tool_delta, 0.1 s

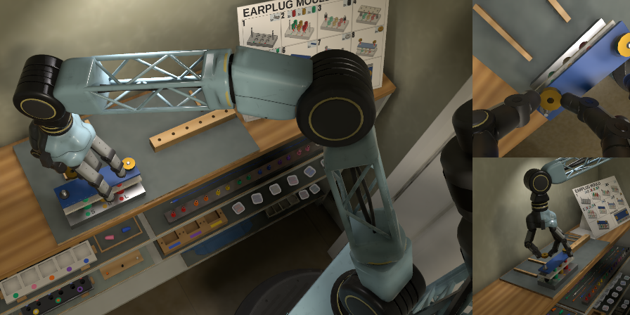R -227 972 509, 0 100 0, 96 0 -28, 23, tips 0 -25 175, 30 95 176, 0 21 177, -30 94 176. Camera 1108, 11 86 50, 99 -12 0

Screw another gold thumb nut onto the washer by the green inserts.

R490498500500500485485t500516494i500501499m500478491r500500500
